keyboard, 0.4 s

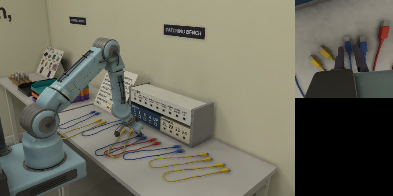R -55 668 1327, 41 83 37, 67 0 -74, 22. Base. Camera 1446, 0 33 94, 100 0 0

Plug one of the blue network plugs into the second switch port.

> d3 f12 w2
